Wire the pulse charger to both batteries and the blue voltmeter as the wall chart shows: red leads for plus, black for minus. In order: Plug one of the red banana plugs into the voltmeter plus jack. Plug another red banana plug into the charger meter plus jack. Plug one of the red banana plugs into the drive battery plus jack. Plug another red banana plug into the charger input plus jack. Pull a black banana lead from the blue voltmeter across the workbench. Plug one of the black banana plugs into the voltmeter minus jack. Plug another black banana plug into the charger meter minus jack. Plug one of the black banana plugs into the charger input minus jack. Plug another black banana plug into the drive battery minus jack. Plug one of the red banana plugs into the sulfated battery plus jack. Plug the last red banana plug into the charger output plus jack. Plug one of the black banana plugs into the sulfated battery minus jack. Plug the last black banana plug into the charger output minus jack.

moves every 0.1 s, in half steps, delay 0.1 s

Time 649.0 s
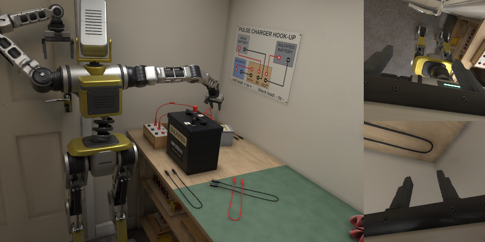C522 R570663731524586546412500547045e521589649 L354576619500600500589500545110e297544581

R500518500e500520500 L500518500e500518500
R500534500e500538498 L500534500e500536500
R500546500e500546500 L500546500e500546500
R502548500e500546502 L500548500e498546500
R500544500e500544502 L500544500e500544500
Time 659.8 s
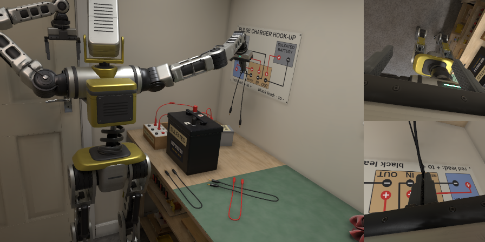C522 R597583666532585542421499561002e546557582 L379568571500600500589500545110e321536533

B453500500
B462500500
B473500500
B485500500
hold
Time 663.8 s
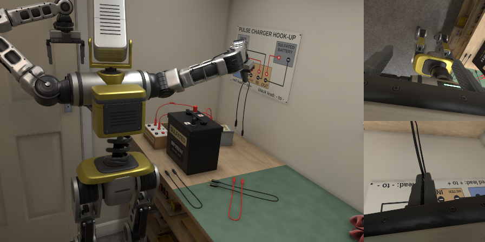C522 R591594642535587536429500570003e554554553 L387568554500600500589500545110e330536516

R453540471497512505500
R461538475497514505500
R466538478495514505500
R471538481495514505500
R477536485497514505500e502504498
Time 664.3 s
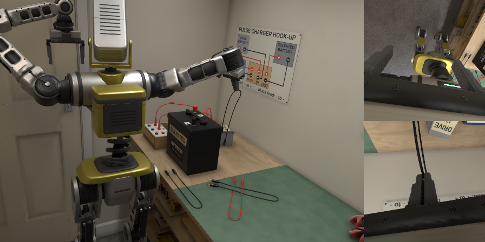C522 R580605635535589528438499578003e553551547 L387568554500600500589500545110e330536516

R483536486497514503500
R489536487495512503500
R499534487495508503500
R507532485497506503500
R518530473
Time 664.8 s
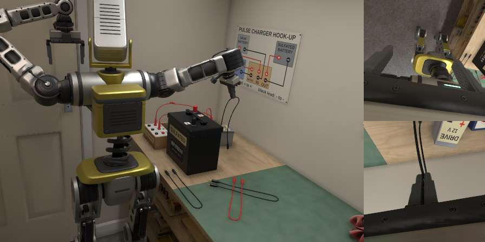C522 R577614631534591522447500585003e553552548 L387568554500600500589500545110e330536516

R529528461
R537526455
R540528452
R540528452
R539528454
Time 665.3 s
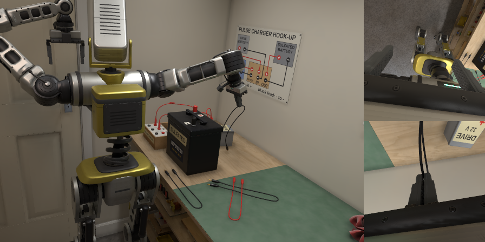C522 R586623619534592521447500585003e552553539 L387568554500600500589500545110e330536516

R538526457e498516471
R537528461
R539528464
R539528464
R539530466
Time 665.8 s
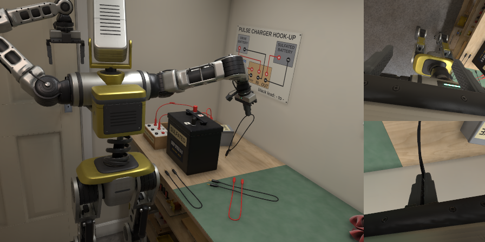C522 R596630609534592521447500585003e552556534 L387568554500600500589500545110e330537516

R539530466
R536532467
R534534467
R534536469
R534538469
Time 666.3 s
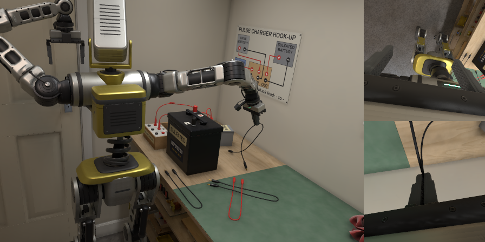C522 R606638600534592521447500585003e553561531 L387568554500600500589500545110e330537516

R533540471e507532489
R531542470
R529544472
R529544474500500498500
R526546477
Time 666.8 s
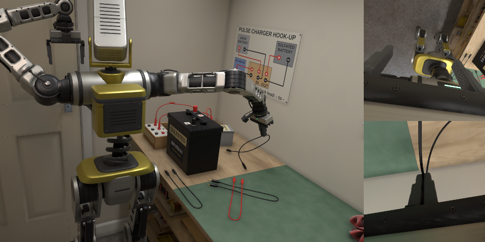C522 R614650592534592521447500585003e555569529 L387568554500600500589500545110e329536516

R526548477
R523548479
R523550479
R521552478
R521552480e503546503
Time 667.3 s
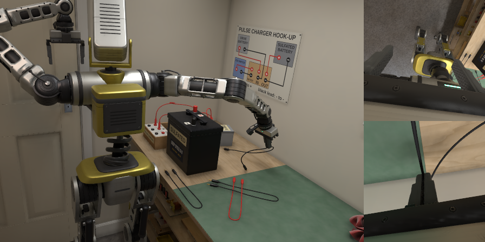C522 R622665585534591521447500585003e556580530 L387568554500600500589500545110e329536516

R519552482
R519552482
R519552480
R519554480
R519554482
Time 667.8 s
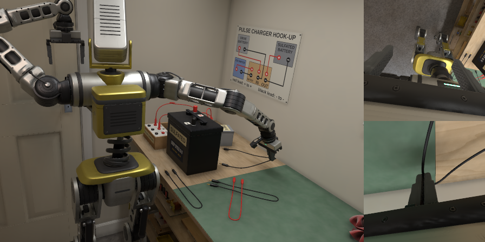C522 R626678581534591522447500585003e557590532 L387568554500600500589500545110e330537516

R516552485
R513542489
R508530492
R503514495
R500504498
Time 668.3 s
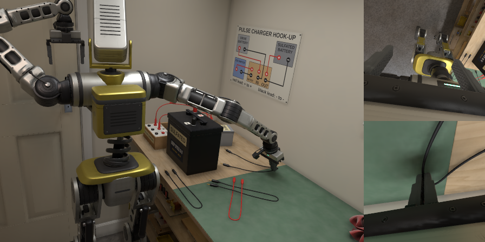C522 R630689578535591522447500585003e556602536 L387568554500600500589500545110e330537516

hold
hold
hold
R500500500500500500527
hold
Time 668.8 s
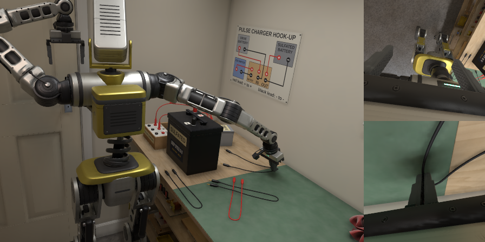C522 R630689578535591521447500585014e556603536 L387568554500600500589500545110e330537516

hold
hold
hold
hold
hold
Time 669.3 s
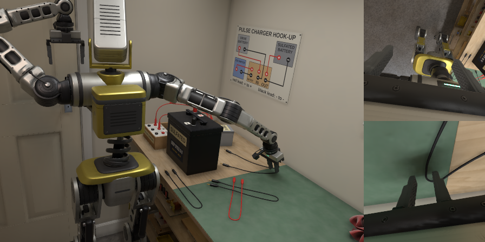C522 R630689578535591521447500585030e556603536 L387568554500600500589500545110e330537516

R496472499
R491446496500498500500
R487440495500492502500
R486450497500482502500
R488464499498474502500
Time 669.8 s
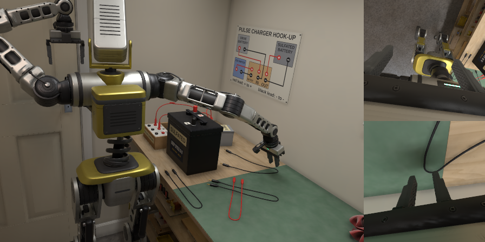C522 R628679577533592523444500583030e556594531 L386568554500600500589500545110e330537516

R489472502498468502500
R489478504497466503500
R489480504497466503500
R488482506498466502500
R488484506498466502500
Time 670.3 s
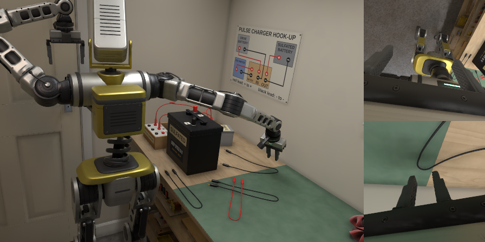C522 R625672577524593529422501562030e555592527 L387568554500600500589500545110e330537516

R490486508498466502500
R490488508498466502500
R488490509497466503500
R486492507495466503500
R486494509498466502500
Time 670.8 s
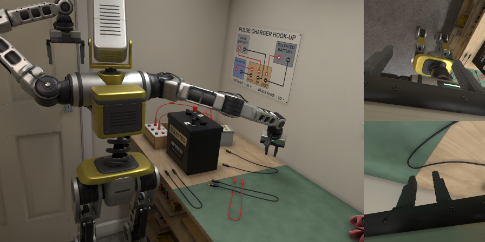C522 R621668579512594532406500535030e555593528 L387568554500600500589500545110e330537516

R484496509498466502500
R482498508500466502500
R482500508503466503500
R480500508507468506500
R475500509509468506500
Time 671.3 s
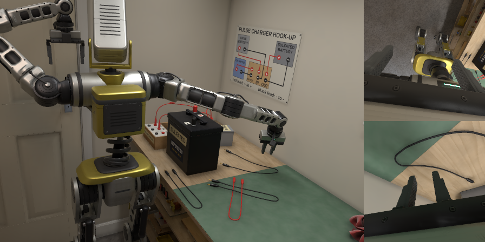C522 R617667582500594535400499503030e556595530 L387568554500600500589500545110e330537516

R469502509511468505500
R465502510513470505500
R463502510513470507500e493524496
R461504510513468507500
R457508509511468507500
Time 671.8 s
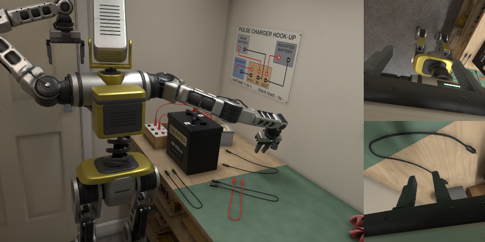C522 R608668584483589542404495474030e555599530 L387568554500600500589500545110e330537516

R455508508511468507500
R451508509513470505500
R448510511513470505500
R446512510511468507500
R446514512511468507500
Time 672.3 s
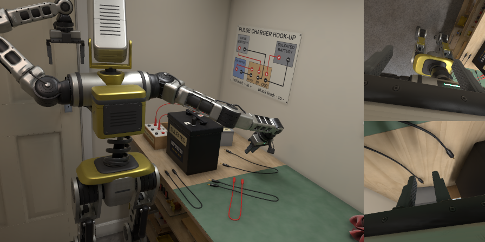C522 R595670587466583545416495446030e553604529 L387568554500600500589500545110e330537516

R444514510513468507500
R441516509513468507500
R439516509513468507500
R440516511511470505500
R451514507509476504500
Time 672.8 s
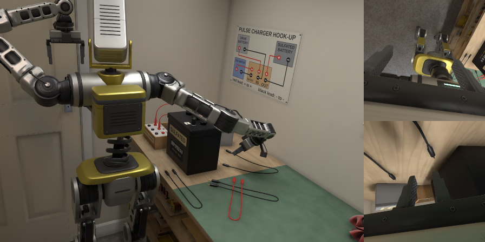C522 R579674590449575541436498423030e551609529 L387568554500600500589500545110e330537516

R466512505507484504500
R484506500503492503500
R494502501
hold
hold
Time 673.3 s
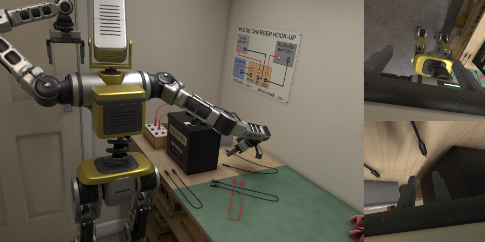C522 R573677590443573538444500417030e550612528 L387568554500600500589500545110e330537516

R498508500
R492520498
R488530497498502500500
R488534499
R490536500500502498500
